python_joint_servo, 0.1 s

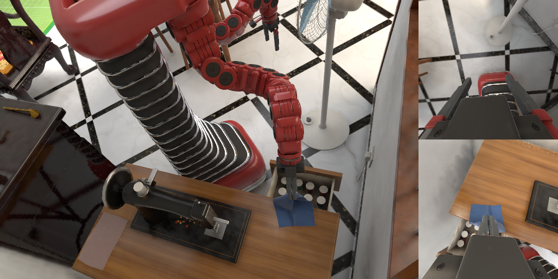R joints 89 8 -29 27 -73 -31 10, 139 -676 852, -25 -43 -87, -86 50 0, 2. L joints 0 7 -30 27 -68 -39 -17, 500 61 773, 0 0 -100, 0 -100 0, 80. Torso joints 655. Camera -41 -1014 1811, 3 58 -81, 88 -40 -26
right.servo_j([1.556, 0.139, -0.506, 0.477, -1.274, -0.542, 0.169])
right.gripper.move(0.002)
left.servo_j([0.003, 0.117, -0.531, 0.466, -1.180, -0.684, -0.293])
left.gripper.move(0.080)
torso.move(0.655)

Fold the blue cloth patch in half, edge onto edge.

right.servo_j([1.622, 0.151, -0.506, 0.464, -1.233, -0.561, 0.149])
right.gripper.move(0.005)
left.servo_j([0.002, 0.117, -0.531, 0.466, -1.181, -0.684, -0.293])
